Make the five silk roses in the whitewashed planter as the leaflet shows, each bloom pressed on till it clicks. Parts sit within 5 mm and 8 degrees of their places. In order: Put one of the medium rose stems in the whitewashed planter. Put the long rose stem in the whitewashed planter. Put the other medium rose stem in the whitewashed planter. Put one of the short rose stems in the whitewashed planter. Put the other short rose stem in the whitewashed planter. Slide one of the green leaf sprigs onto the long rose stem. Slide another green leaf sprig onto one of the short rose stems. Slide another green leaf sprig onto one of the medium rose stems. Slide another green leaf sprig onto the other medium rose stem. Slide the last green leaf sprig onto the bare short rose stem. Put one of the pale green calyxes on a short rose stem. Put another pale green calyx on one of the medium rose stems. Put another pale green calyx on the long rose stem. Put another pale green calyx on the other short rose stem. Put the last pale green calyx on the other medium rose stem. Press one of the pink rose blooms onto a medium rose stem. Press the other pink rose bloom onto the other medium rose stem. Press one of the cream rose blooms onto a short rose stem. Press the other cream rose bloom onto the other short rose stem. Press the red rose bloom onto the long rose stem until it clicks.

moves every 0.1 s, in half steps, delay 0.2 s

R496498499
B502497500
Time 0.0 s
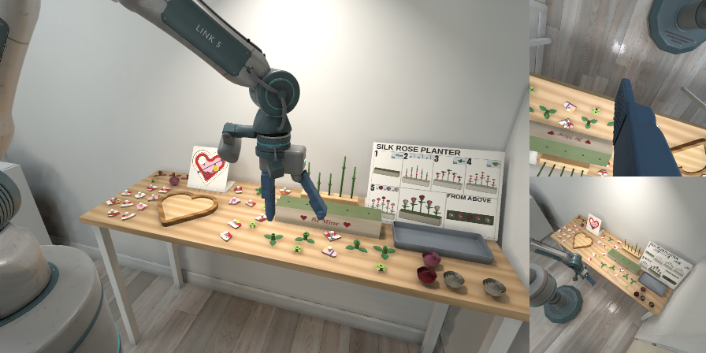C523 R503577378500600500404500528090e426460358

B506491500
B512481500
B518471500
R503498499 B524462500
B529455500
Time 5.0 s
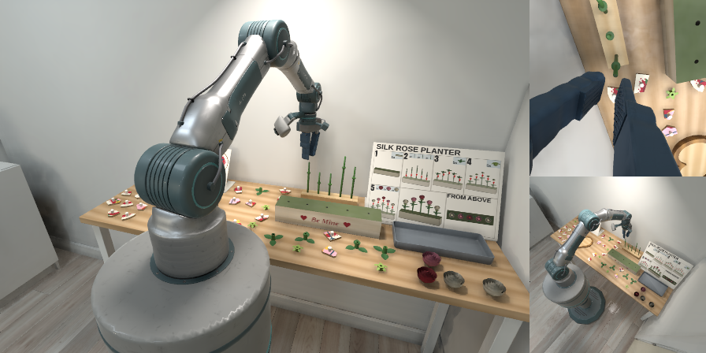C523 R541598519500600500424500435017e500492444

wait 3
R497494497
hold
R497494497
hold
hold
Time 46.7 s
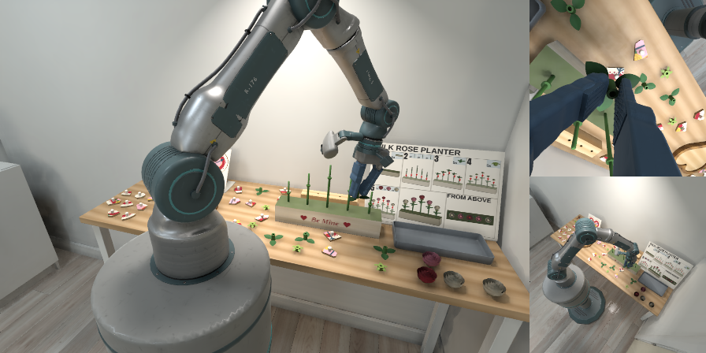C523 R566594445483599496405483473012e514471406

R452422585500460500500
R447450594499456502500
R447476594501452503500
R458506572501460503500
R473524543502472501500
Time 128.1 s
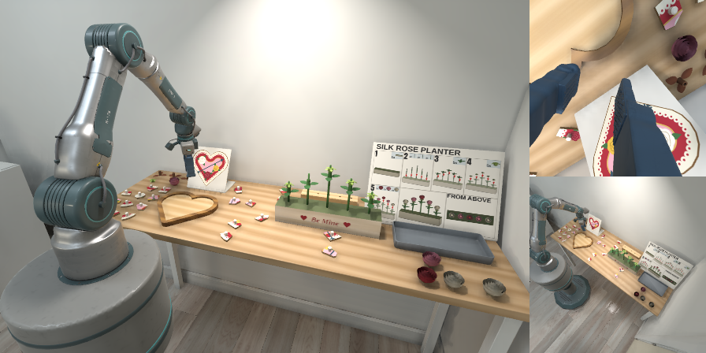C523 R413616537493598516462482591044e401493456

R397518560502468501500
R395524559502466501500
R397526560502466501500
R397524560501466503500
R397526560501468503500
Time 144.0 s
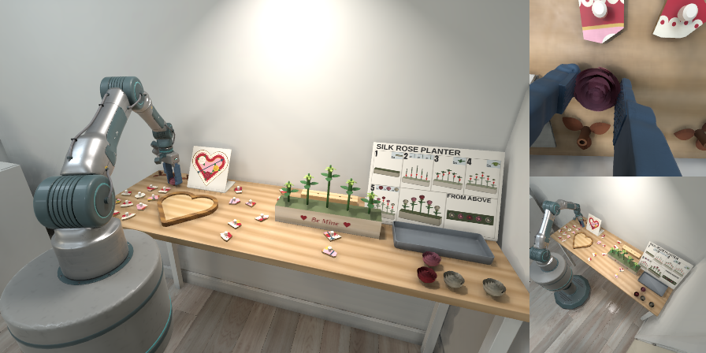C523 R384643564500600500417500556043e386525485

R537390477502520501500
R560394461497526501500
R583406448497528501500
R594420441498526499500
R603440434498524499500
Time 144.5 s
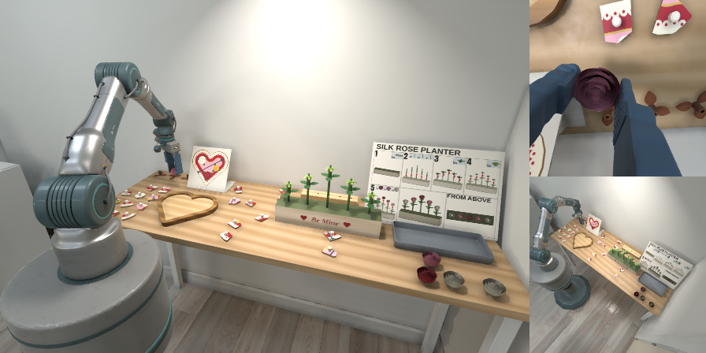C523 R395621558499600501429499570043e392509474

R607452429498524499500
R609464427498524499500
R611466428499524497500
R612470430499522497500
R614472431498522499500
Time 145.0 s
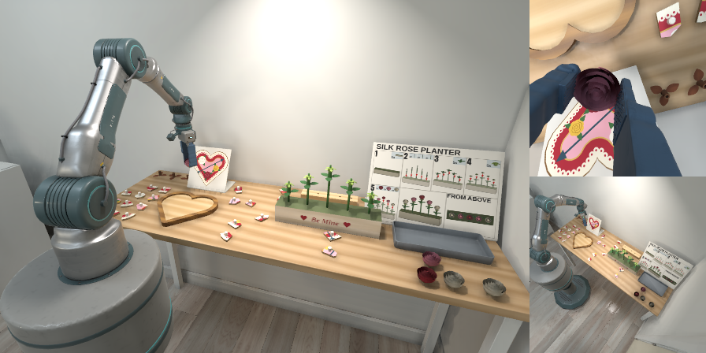C523 R418610542499600501443499582043e403496460

R614472431498522499500
R614470431498522499500
R614470431499522497500
R614472431499522497500
R614472431499522497500
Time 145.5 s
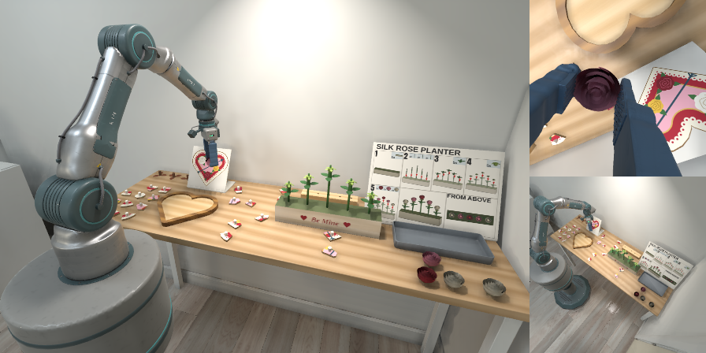C523 R447603525499600500461499592043e414491448

R614472433498522499500
R613470435500522500500
R613472435501522498500
R612472432499522497500
R610470432499522497500
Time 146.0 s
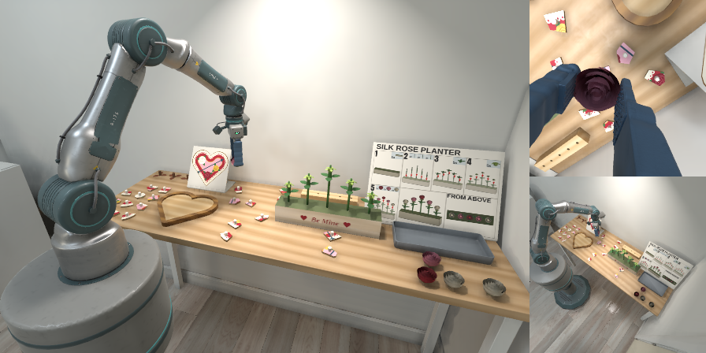C523 R479595507499600501481499598043e425490440

R610468430499522497500
R610466430499522497500
R612468430498522499500
R613468435498522499500
R616474438499524497500
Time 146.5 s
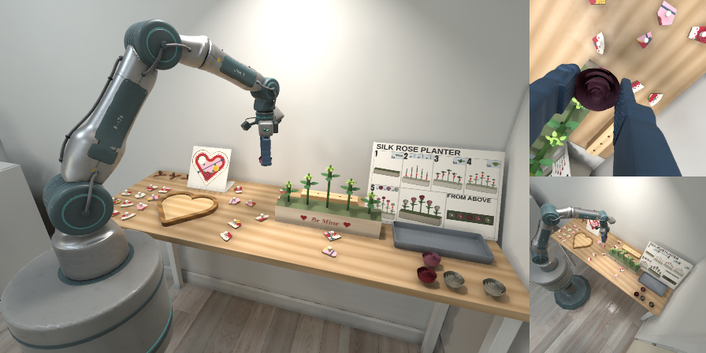C523 R508588490499600501501499600043e437493434

R619480443499526497500
R620498456501530498500
R615518473501530498500
R585534499501526498500
R549536517499518497500
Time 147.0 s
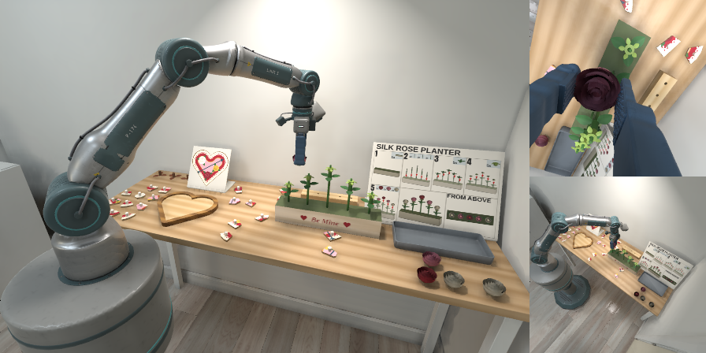C523 R536585478499600501522500598043e456508432

R518524521499510497500
R504510514
hold
hold
R496498499
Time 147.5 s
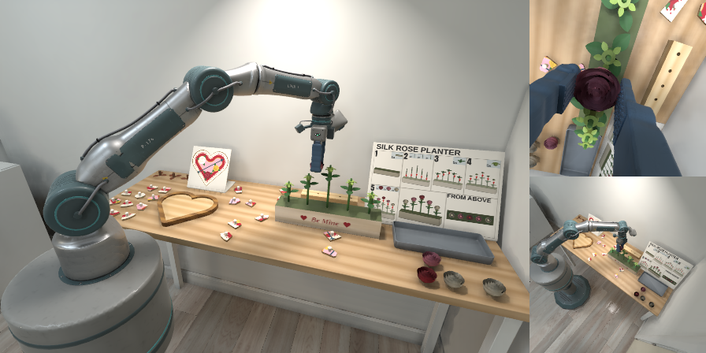C523 R546592481500600500533500594043e463517436

hold
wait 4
R494498500
R492498499
R494496500
hold
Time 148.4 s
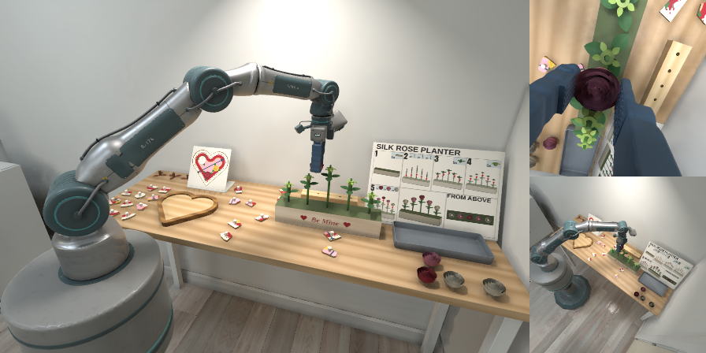C523 R545592481500600500533500594043e462516436

hold
R482500504
R468502508
R465504509
R475506504
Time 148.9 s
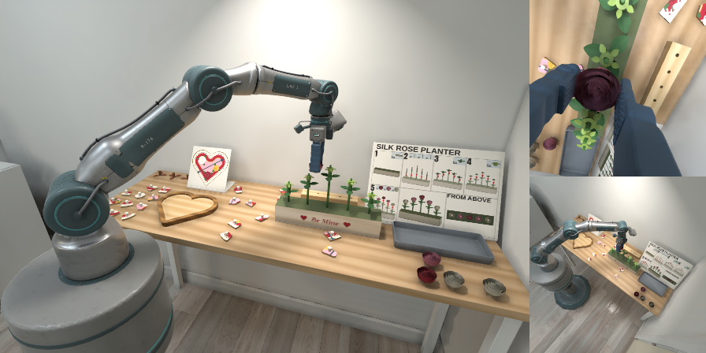C523 R542593482500600500533500594043e460514436

R487514500
R494518500
R496512499
hold
hold
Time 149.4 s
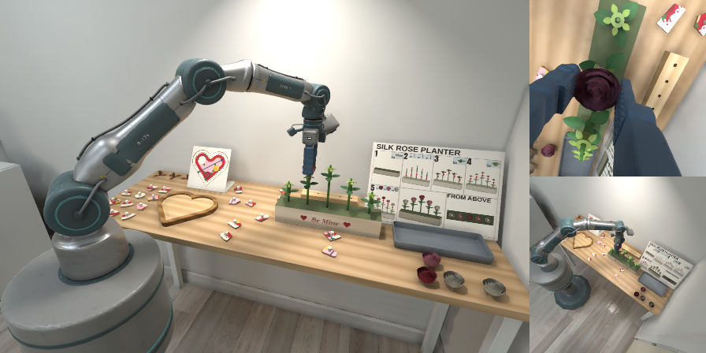C523 R539596483500600500533500594043e459512436

R496500499
R496504499
R498504499
R499506497
hold
R497504497
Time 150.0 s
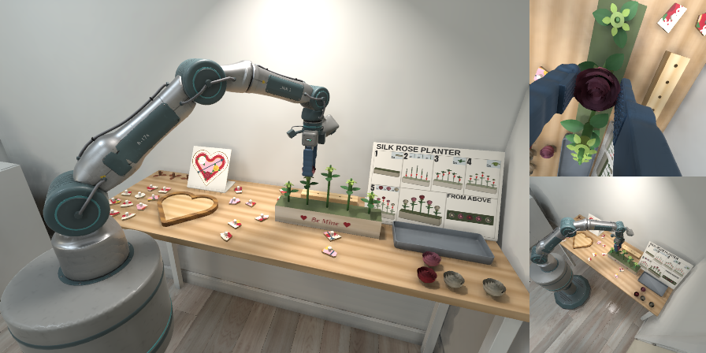C523 R539596483500600500533500594043e459513436

R496498499
R496490499
R498482499
R496476499
R496482499
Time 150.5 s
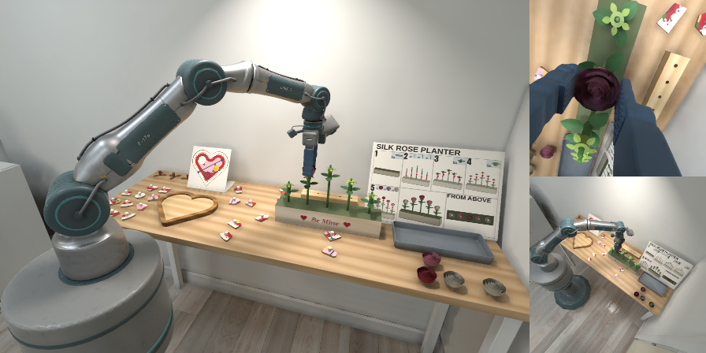C523 R540595483500600500533500594043e459512436

hold
hold
hold
R499508497497500501509
R498518499495500503515
R498520499
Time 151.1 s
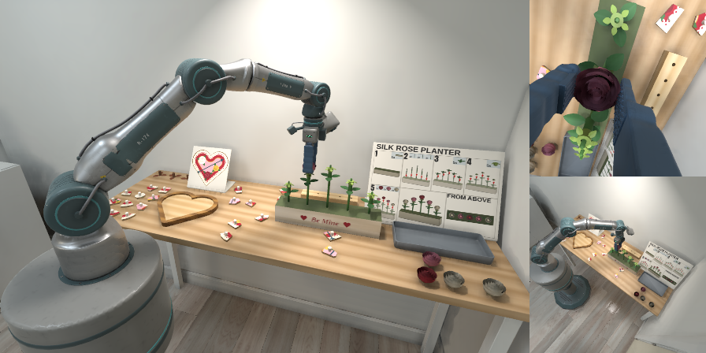C523 R540594483500600500533501594043e459512436

R497510497496500501513
hold
hold
hold
hold
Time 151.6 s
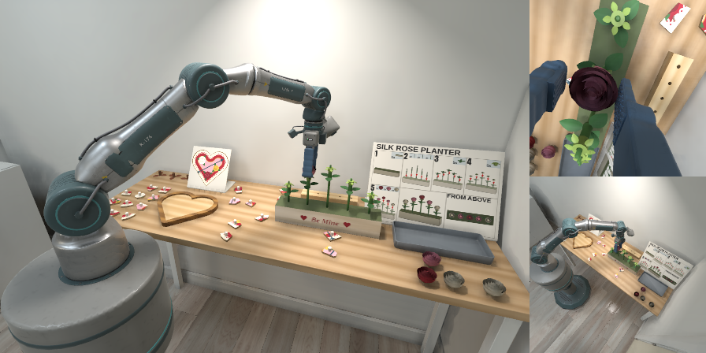C523 R540597483499600497533503594057e460515437

hold
R499476504
R499450508
R500422506
R498414493500498500500
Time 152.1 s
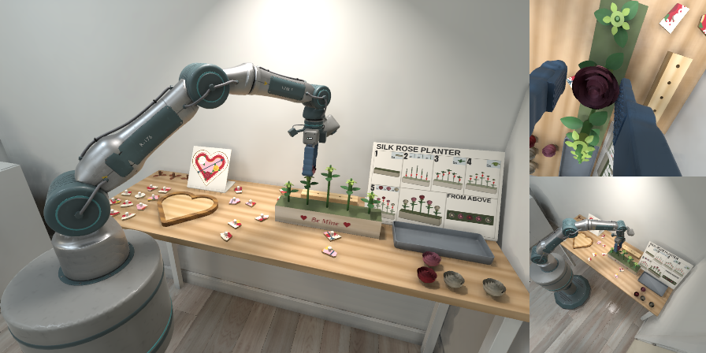C523 R540593484499600497533503594057e460515438

R488438449500484500500
R472478402502466501500
R463512371502456501500
R467528366503454499500
R470540370500454500500
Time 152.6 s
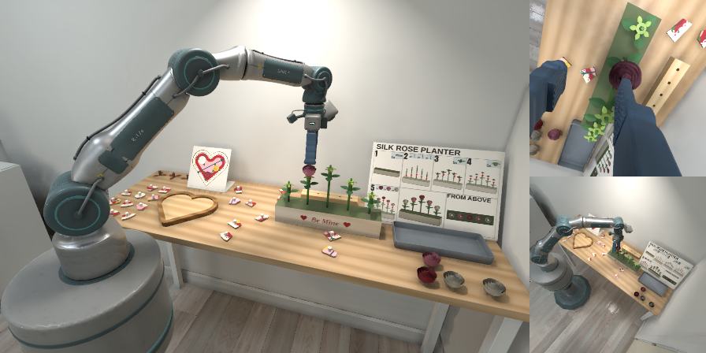C523 R536583465500600498510502599057e453502428

R473548375500454500500
R474562383500454500500
R477578395500452500500
R479596413499452502500
R482608428499454502500
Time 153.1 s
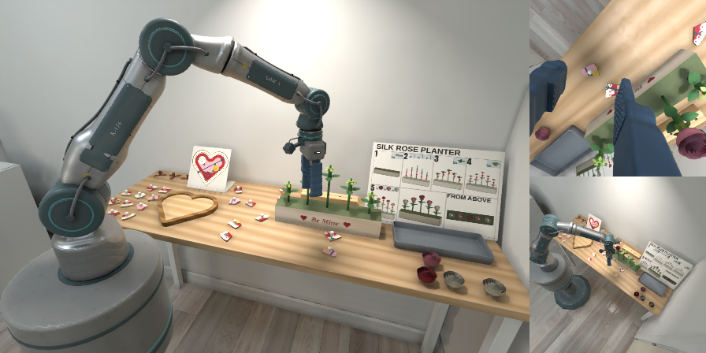C523 R530597438501600499473501596057e447493413

R488594454500462500500
R492566474500474500500
R495534490498486499500
R496514494498494499500
R497502497
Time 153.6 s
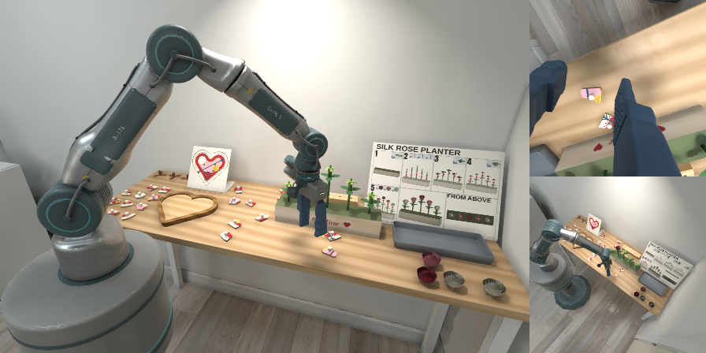C523 R528618428500600499446501584057e453497410

hold
R499498497501500498500
hold
hold
hold
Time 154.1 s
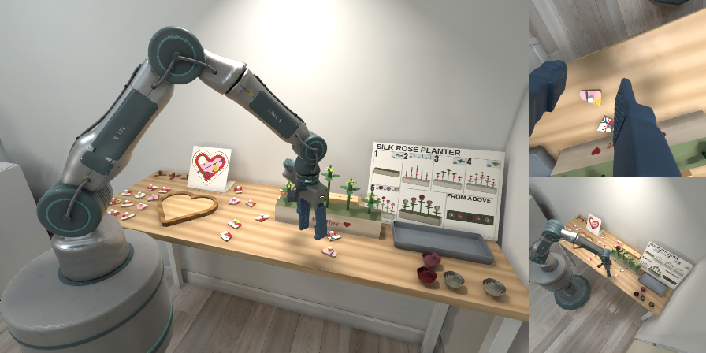C523 R528619427501600499445501584057e453497410

B500498500
B499490500
R498496499 B498478500
B498466500
B497455500
B496446500
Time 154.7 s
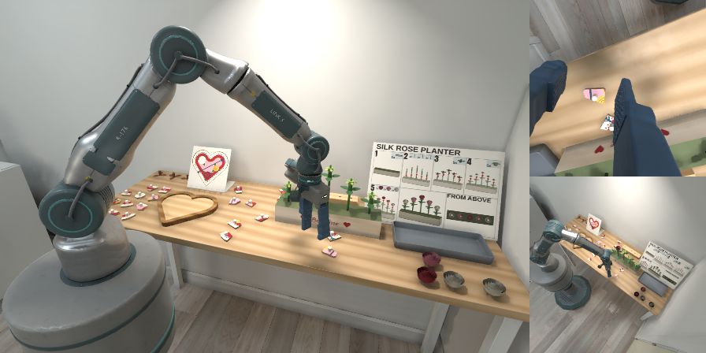C523 R533618425501600499445501584057e461497408

B496439500
B496434499
B495430499
B495429500
B495430500
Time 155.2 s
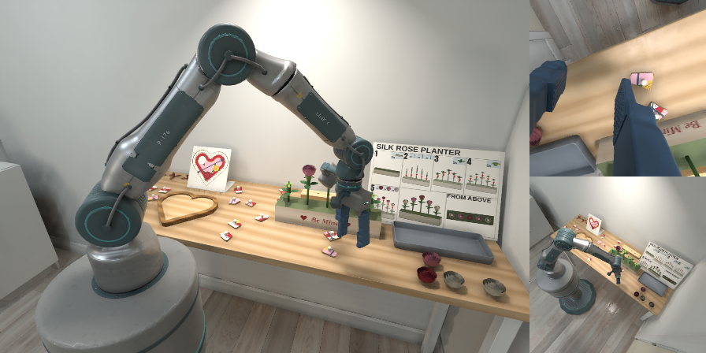C523 R564619414501600499446501584057e490497397

B495434500
B495439500
B496447500
B497456499
R496498499500500500500 B498467499
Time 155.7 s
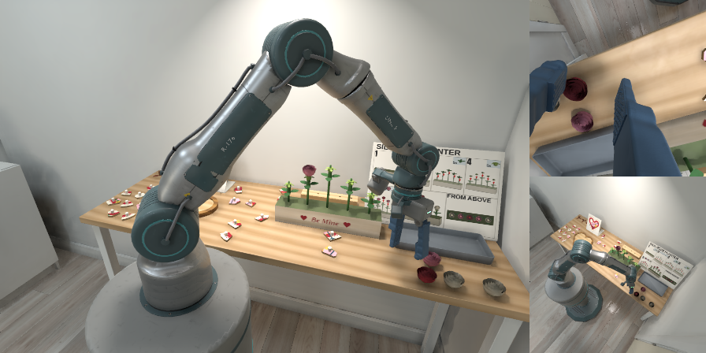C523 R592619403500600499445501584057e520497386

B499479500
B499491500
hold
hold
hold
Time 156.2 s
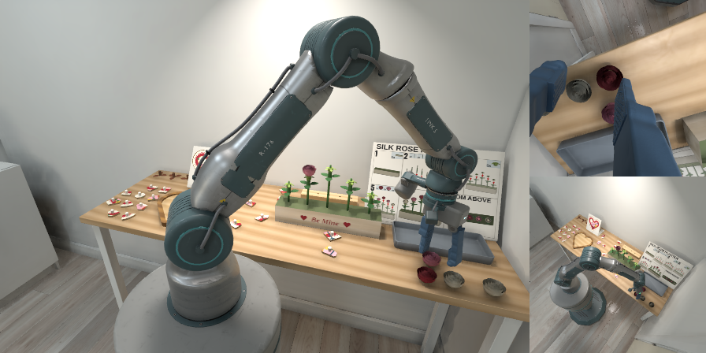C523 R603619399500600499446501584057e529497382

hold
R515512524500486500500
R530526548500472500500
R545542572502460501500
R548544577502454501500
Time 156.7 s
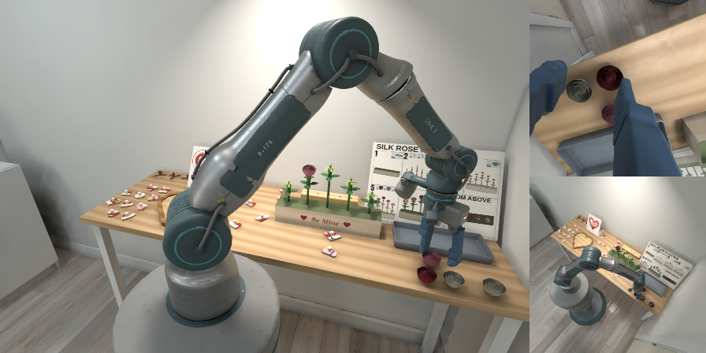C523 R605620402500600499441501580057e532500385

R539540564502460501500
R527532545501472498500
R515518524503484499500
R506506513503492499500
R503500505
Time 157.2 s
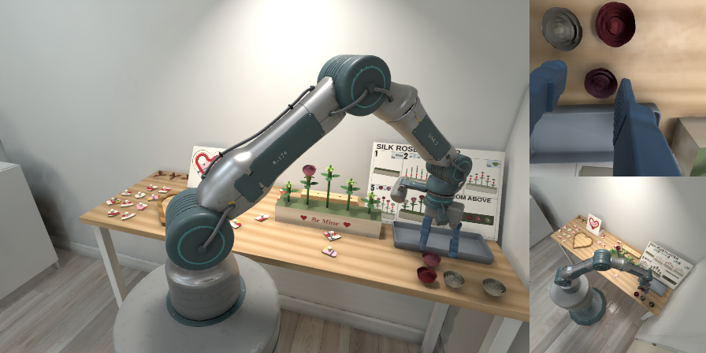C523 R615631417499600499419500558057e541513393

hold
hold
hold
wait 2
R499496497
hold
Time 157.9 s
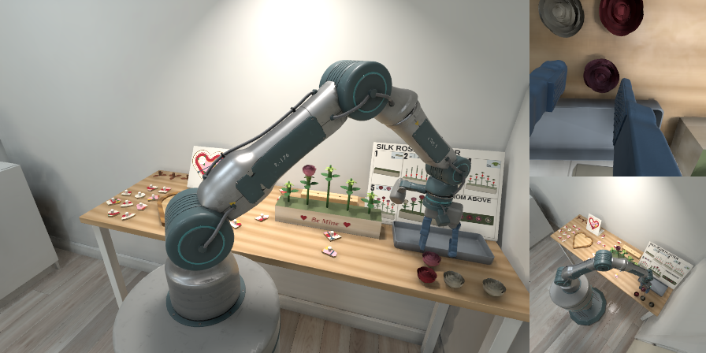C523 R616631418500600500417499556057e542513393

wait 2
R494522500
R490548503
R491560501
R496546501500500500491
R499524497
R501506498
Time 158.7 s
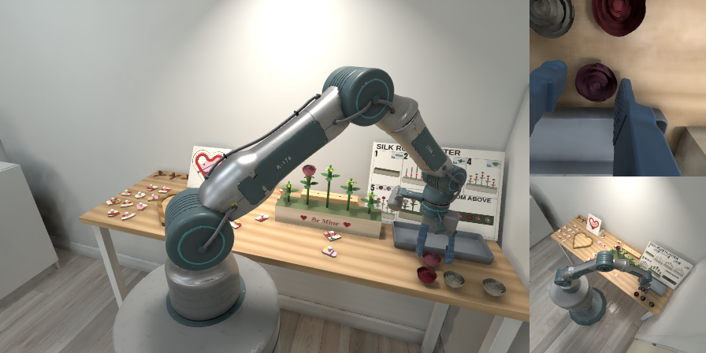C523 R615642419499600500417499556054e545518395

hold
R501496498
R501496498501500498460
R499498497501500498460
R496498499500500500490
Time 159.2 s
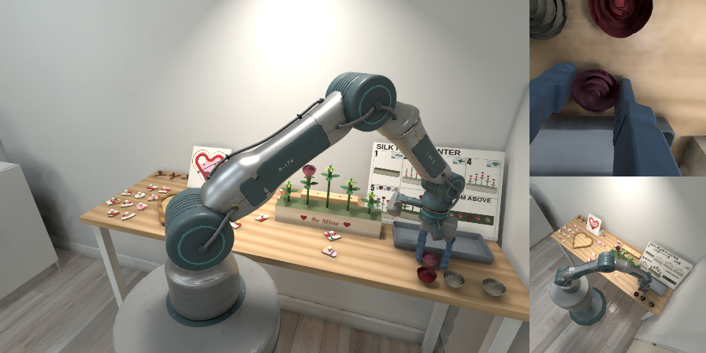C523 R616643419499600500417499556045e545519395

R496498499500500500490
R498498499500500500490
hold
hold
hold
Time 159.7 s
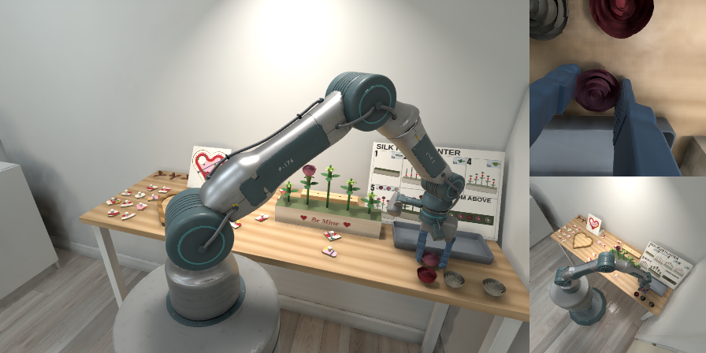C523 R616643419500600500417500556043e545519395

hold
R494466504500508500500
R489432513500518500500
R475402530500530500500
R461400546500538500500
R454404560500540500500
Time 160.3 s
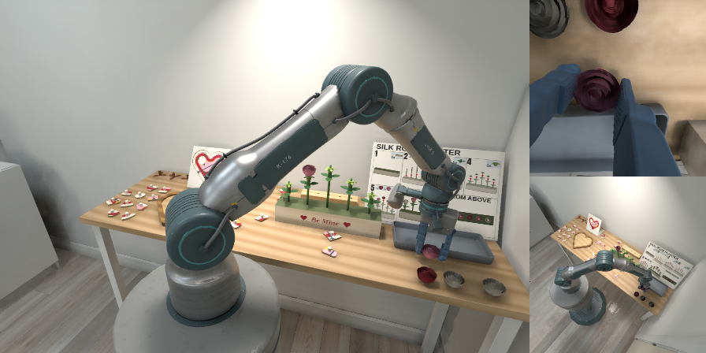C523 R614632421500600500425500566043e540512395

R449412569500540500500
R443420574499540502500
R440422577499540502500
R439424579502538501500
R439426581502538501500
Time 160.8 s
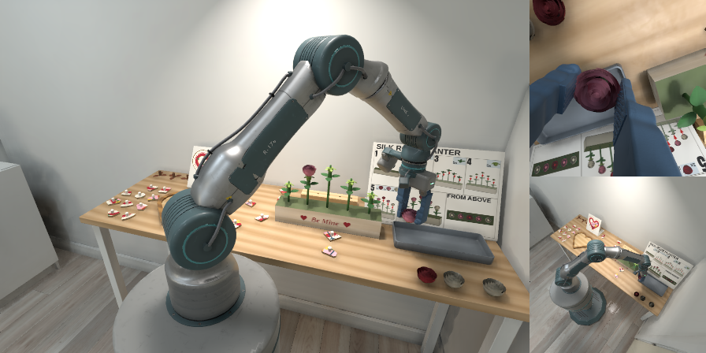C523 R601611439500600499453501588043e527501400

R436430582502538501500
R434436583500540500500
R436444584500542500500
R443454582502542501500
R455474565502534501500
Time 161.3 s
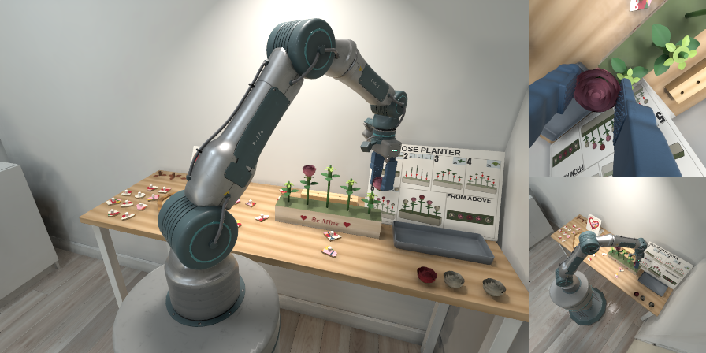C523 R585594460501600500486501599043e515495406

R466494543502526501500
R479502525502516501500
R487500513502508501500
hold
R496496499500502500500
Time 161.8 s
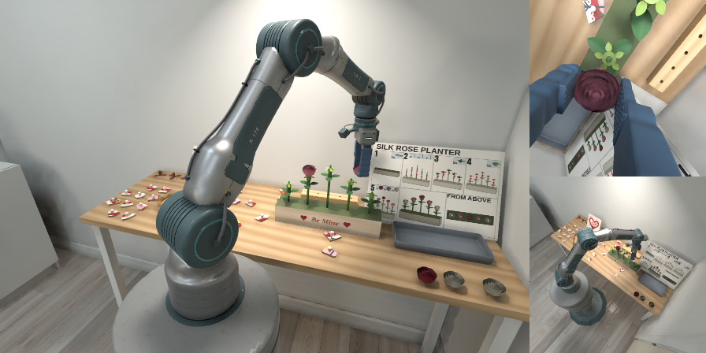C523 R578592471500600500507500600043e512495410

hold
R498498499
hold
hold
hold
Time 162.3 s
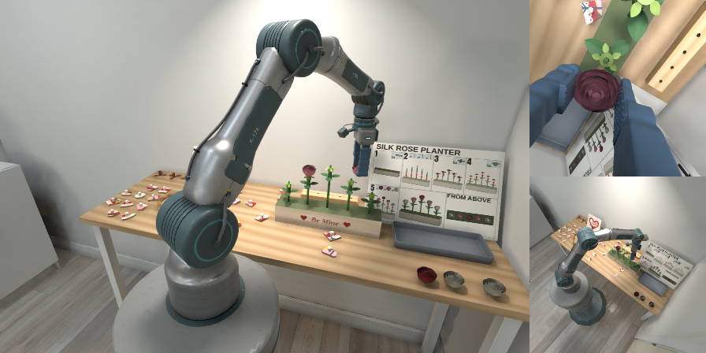C523 R578592471500600500508500600043e512495411

R480498497
R465502499
R464502500
R477504500
R489512501
R494518500
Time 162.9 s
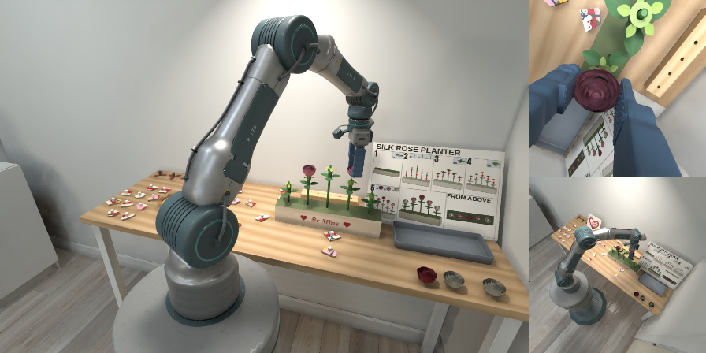C523 R573593472500600500508500600043e508493410

R496512499
hold
hold
R497502497
R496506499
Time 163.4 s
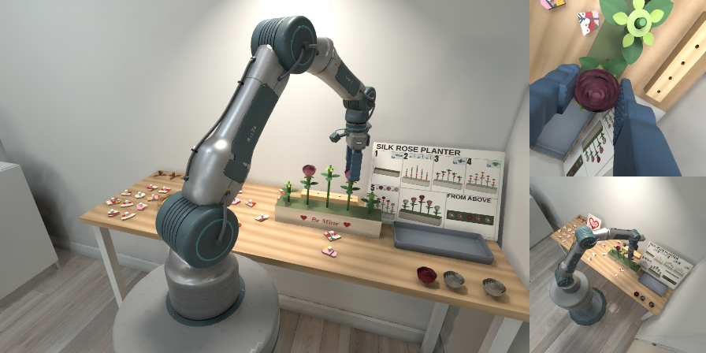C523 R572596472500600500508500600043e509493410

R498506499
R498504499
hold
hold
R498494499
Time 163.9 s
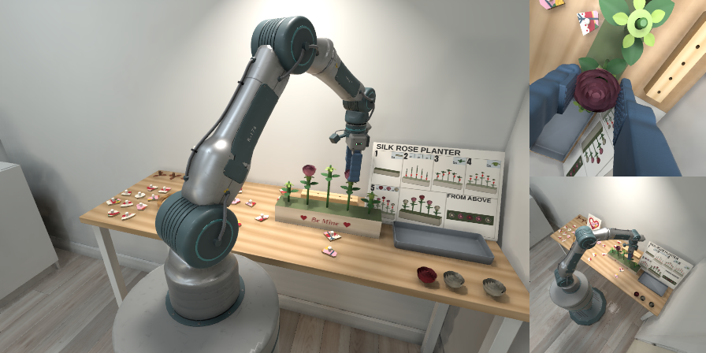C523 R572596472500600500508500600043e509494411

R498486499
R498478499
R497476497
hold
hold
R498498499
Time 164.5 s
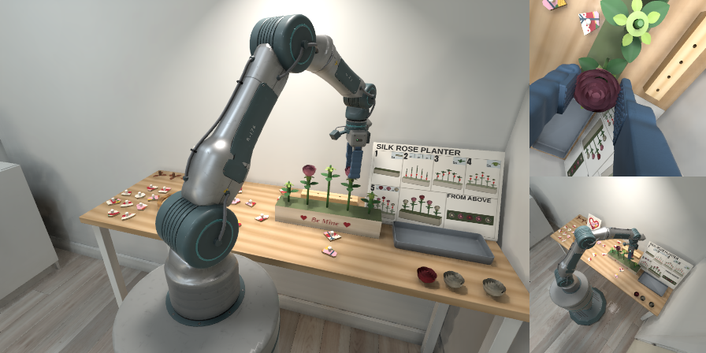C523 R572593472500600500508499600043e508493410

hold
hold
R496508499496500501515
R498516499494500500503
R498518499494500500500
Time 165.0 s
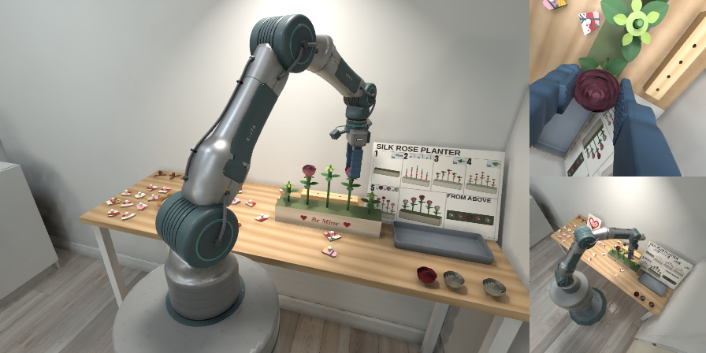C523 R572594472500600500508500600043e509493410

R498508499496500501511
R496502499
hold
hold
hold
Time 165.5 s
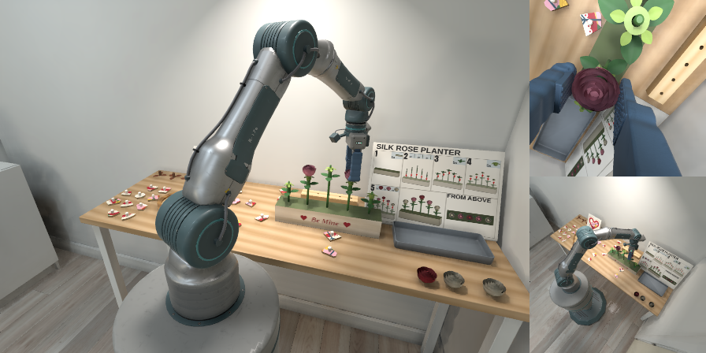C523 R572597472499600496508504600057e510495413

hold
R497478501
R498456506
R498430506
R504424495
R529448463
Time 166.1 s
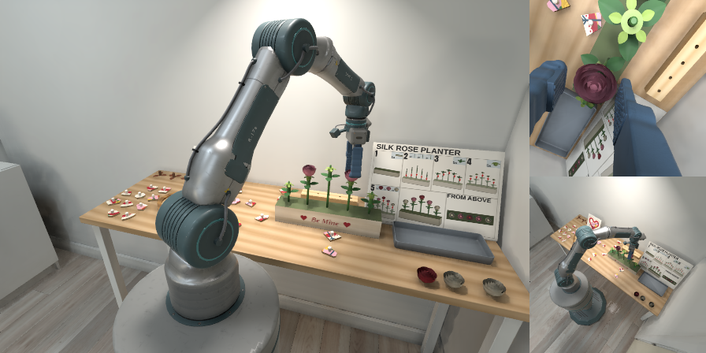C523 R572587473499600496508504600057e509494412

R557486431502500501500
R576520412
R581532411
R580540413501500498500
R580544413
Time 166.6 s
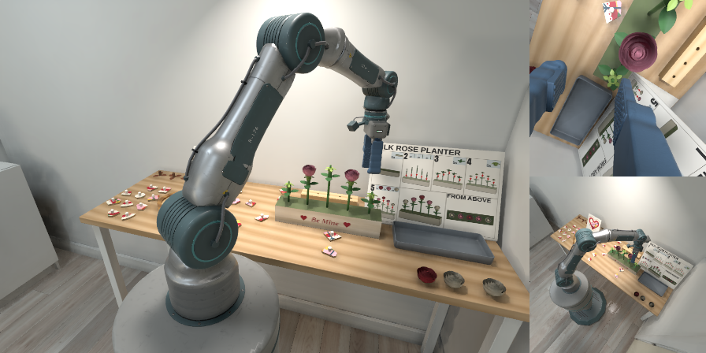C523 R587587458499600498508502600057e514494405

R578548413
R576548414501500498500
R575550416
R575550416
R577550416
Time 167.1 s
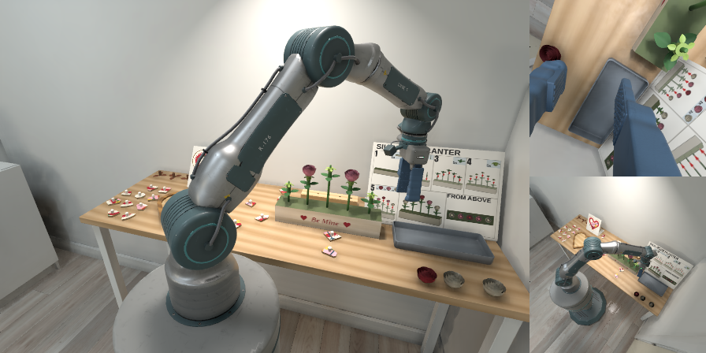C523 R609601434499600499507501600057e527500398

R578548414501500498500
R576550414
R574552413501500498500
R573554415
R574554418501500498500
